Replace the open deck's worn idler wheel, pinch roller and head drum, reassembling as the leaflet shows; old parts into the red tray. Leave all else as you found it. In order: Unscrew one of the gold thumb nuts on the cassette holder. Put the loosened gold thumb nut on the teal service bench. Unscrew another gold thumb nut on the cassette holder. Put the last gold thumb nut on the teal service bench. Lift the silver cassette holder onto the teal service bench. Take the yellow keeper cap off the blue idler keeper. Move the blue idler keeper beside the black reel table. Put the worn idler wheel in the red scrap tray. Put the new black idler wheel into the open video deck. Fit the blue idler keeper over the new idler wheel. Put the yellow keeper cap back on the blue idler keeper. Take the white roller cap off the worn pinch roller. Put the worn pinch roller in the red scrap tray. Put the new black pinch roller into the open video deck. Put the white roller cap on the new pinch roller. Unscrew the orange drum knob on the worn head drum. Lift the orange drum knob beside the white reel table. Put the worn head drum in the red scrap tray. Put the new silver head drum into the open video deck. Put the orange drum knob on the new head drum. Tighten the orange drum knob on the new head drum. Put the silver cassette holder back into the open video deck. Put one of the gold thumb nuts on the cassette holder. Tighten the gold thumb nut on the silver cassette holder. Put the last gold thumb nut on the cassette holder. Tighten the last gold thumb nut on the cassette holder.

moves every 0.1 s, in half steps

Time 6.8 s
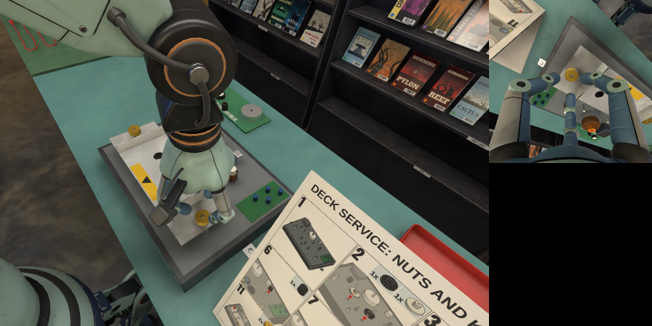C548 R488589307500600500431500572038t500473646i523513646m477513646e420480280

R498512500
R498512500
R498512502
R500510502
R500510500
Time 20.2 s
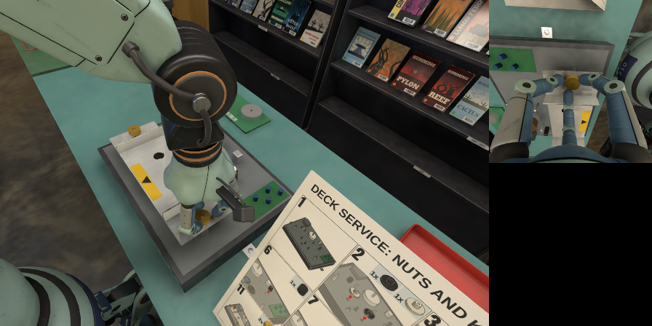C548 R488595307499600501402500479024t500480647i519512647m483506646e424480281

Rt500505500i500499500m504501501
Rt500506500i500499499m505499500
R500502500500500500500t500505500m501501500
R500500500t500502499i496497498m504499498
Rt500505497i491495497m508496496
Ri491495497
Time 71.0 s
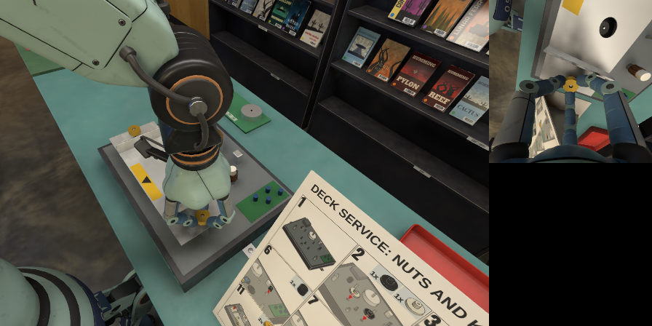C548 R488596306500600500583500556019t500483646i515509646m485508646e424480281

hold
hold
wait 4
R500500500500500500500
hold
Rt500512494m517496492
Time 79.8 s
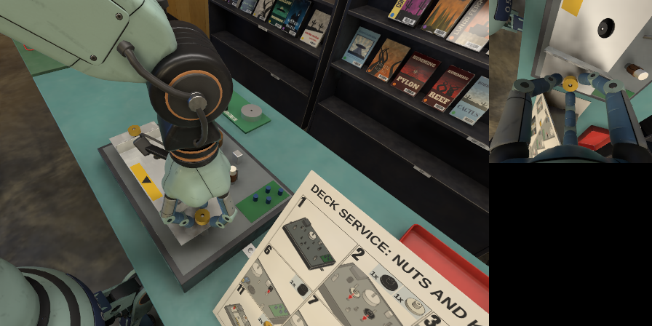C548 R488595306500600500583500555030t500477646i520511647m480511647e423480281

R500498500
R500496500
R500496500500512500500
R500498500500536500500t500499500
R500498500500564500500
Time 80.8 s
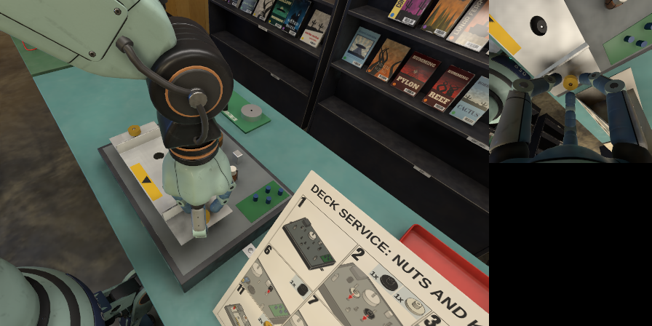C548 R488594306500600500587500450032t500476646i520512647m479512647e423480281

R500500500500602500500
R500500500500600500500
R500500500500600500500
R500502500500600500500
R500502500500602498500
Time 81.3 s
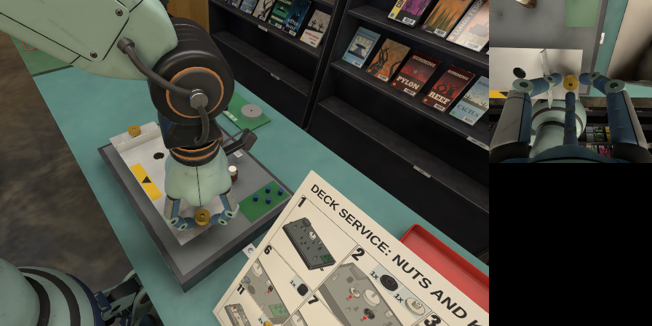C548 R488594306500600500509500400032t500476646i520512647m479512647e423480281

R500500500500600498500
R500500500500590500500
R500500500500574500500
R500502500500552500500
R500504500500522500500
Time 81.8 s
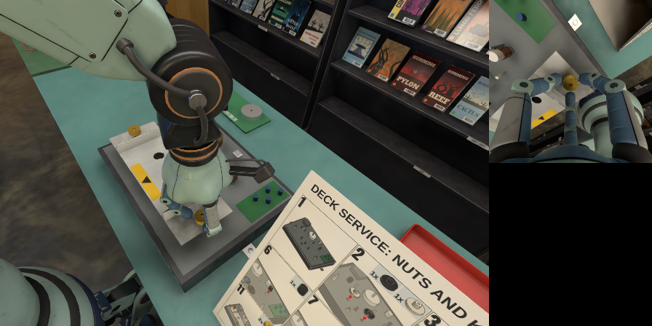C548 R488595306500600500445500416032t500476646i520512647m479512647e423480281

R500504500500506500500
R500506500
hold
R500502500
Rt500504501i495497500m505498500
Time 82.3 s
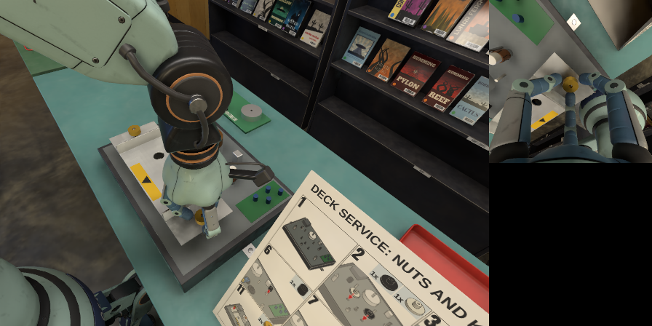C548 R488596306500600500444500417032t500476646i520512647m479511647e424480281

hold
Rt500505500i495497500m505497500
Rt500506500i495497500m505497500
Rt500506499i499499499m501500499
Rt500503499i496497498m505497498
Rt500507496i489493494m511494494
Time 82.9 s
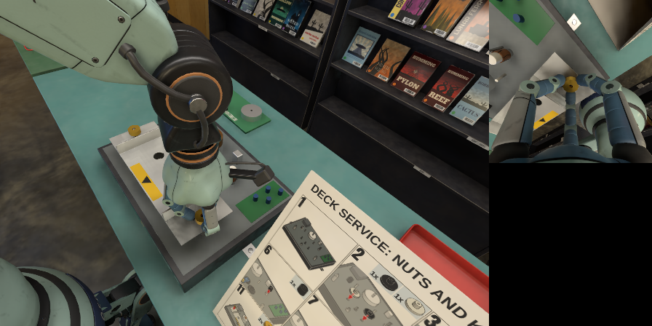C548 R488596306500600500444500417022t500482647i516510647m483510647e423480281

Rt500512494i483490491m517490491
R500500500500496500500t500513493i482489489m518489489
R500500500500478500500i483490490m517490490
R500500500500456500500t500509496i488493494m512493494
R500498500500434500500
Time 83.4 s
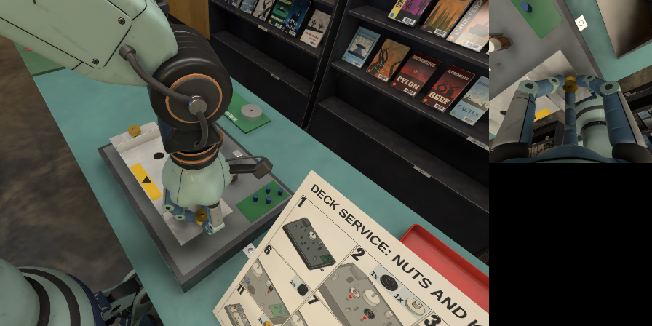C548 R488596306500600500465500406020t500482646i515509647m484508647e424480281

R500498502500418500500m513494494
R500500502500412500500i487491493m514494493
R500500500500412500500t500511495i486490492m516493492
R500498500500410500500i484489491m517491491
R500498500500410500500t500512494i483489490m518491490
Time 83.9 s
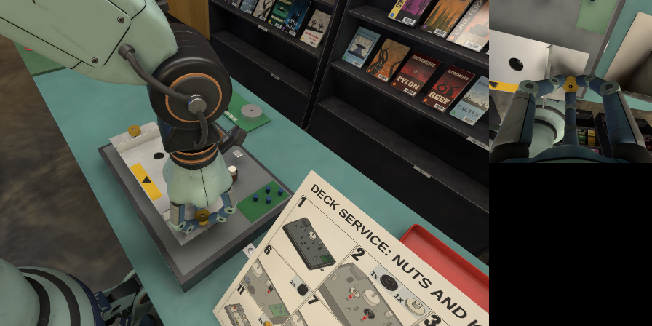C548 R488596306500600500546500411020t500482646i515509647m484509647e423480281

R500500500500412500500
R500500500500412502500i484489490
R500500500500410502500
R500500500500412500500
R500500500500412500500
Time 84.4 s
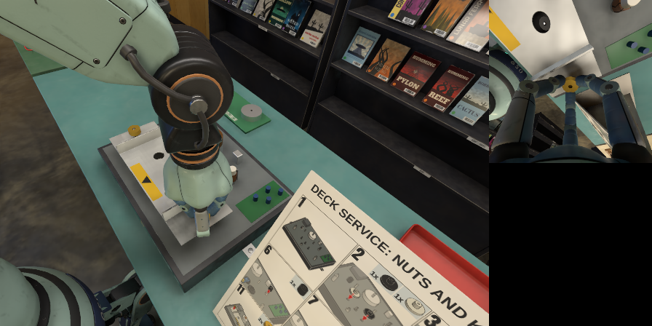C548 R488596306500600500597500474019t500482646i514509647m484509647e424480281

R498500502500410500500
R500500502500412500500
R500500500500414500500
R500500500500426500500
R500500500500444500500
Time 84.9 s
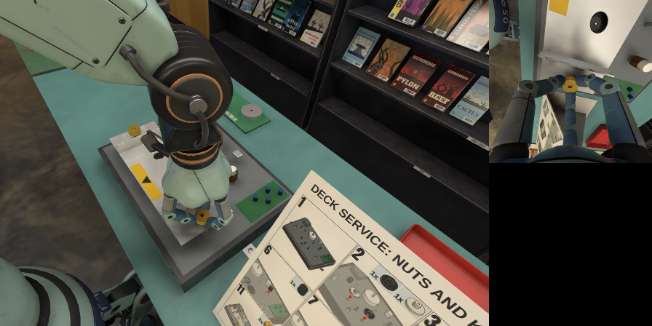C548 R488596306500600500588500548019t500482646i515509647m485509646e424480281

R500498502500468502500
R500496502
R500496500500498500500t500511495i487491492m515493492
Rt500510496i488492494m513494494
Rt500509496i489492494m512494494
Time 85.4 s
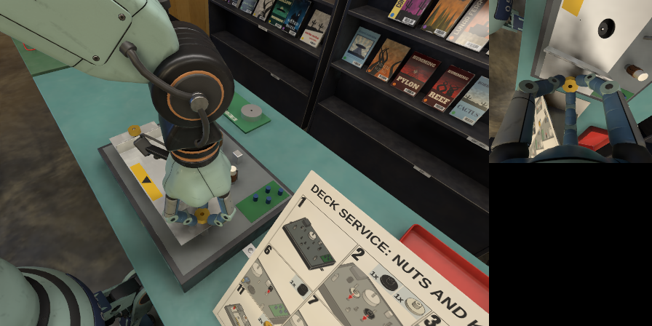C548 R488595306500600500583500556020t500482646i515509647m485509646e423480281

hold
hold
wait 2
R500496500
R500490500
R500486500
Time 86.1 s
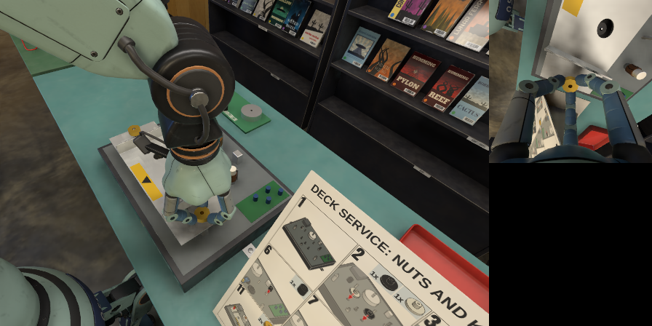C548 R488594306500600500583500556020t500482646i515509647m485509646e423480281

R500484500i487493493
R500482500
R500480500
R498472502500498500500
R495464508
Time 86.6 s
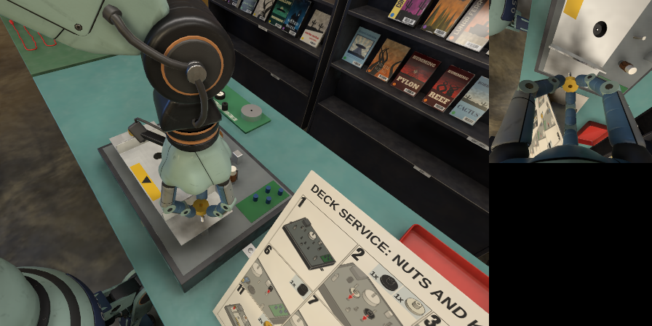C548 R488588307500600500582500557020t500482646i515509647m485509646e419480279

R480466523500496500500
R465472540
R452484557500496500500t500510496m512493494
R442492566t500511495i485491492m514492493
R441496570500496502500t500513494i484490491m515491492
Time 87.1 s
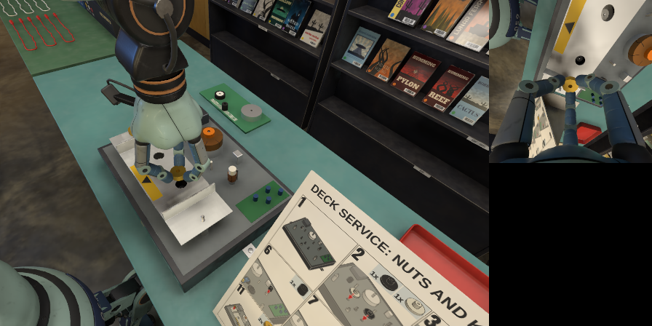C548 R476582320500600499581500559020t500482646i515509647m485509646e416479273

R443498572i483490490m516491491
R445498572502496502500
R445500570502496502500
R443502570502496502500
R445502570502496502500
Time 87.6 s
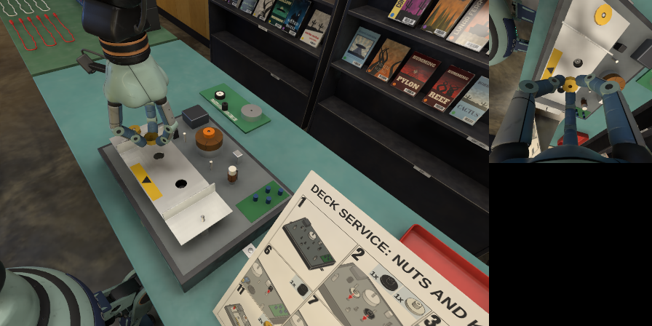C548 R461582340500600499578500562019t500482646i515509646m485509646e423479271

R443502570502496502500
R445504570502496502500
R445504572502496502500
R443500576500494502500
R443500572500494502500
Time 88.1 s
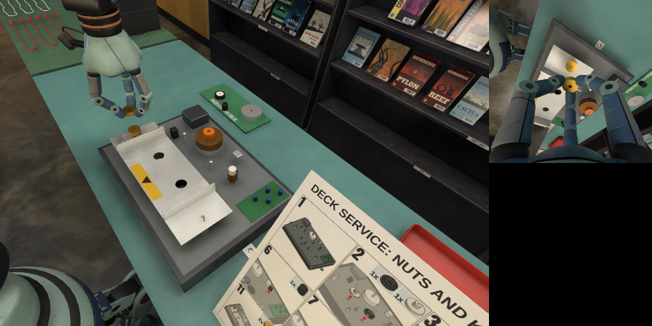C548 R445582359500600499575500566019t500482646i515509646m485509646e431481282

R445502570502496502500
R445502572502496502500
R445500572502496502500
R445502570502496502500
R443506570500496502500
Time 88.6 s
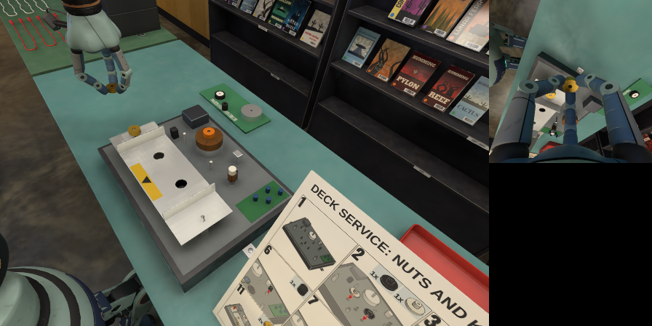C548 R430582378500600500573500568019t500482646i515509646m485509646e432484297

R443516570500496500500
R446528566502496500500
R454548555502496502500
R467568542502496502500
R480584527502496500500
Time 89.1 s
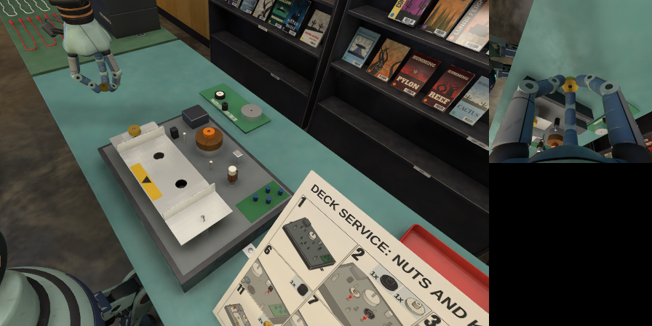C548 R418595393500600500570500571019t500482646i515509646m485509646e428491316

R491586513502496500500
R496578504500496502500
R498570500
R500554500502498500500
R500542498502496500500
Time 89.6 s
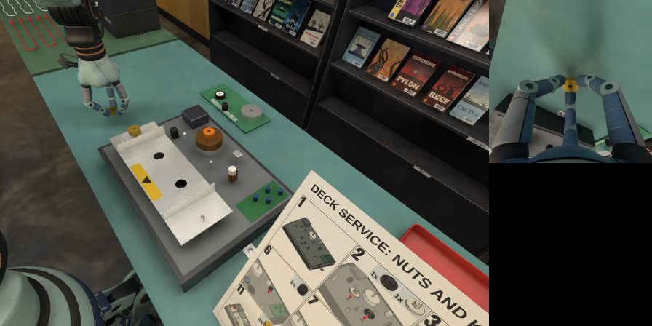C548 R417613394500600500568500573019t500482646i515509646m485509646e428497326

R500528498
R500514498t500510496i489492494m511494495
R500506498
hold
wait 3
R500502500
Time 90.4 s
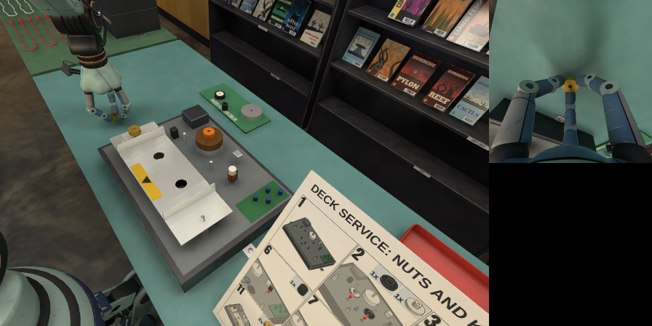C548 R417617394500600500567500574020t500482647i515509647m484509647e428498328

R498504500
R498506500
R500506500
R500506500
R500504498
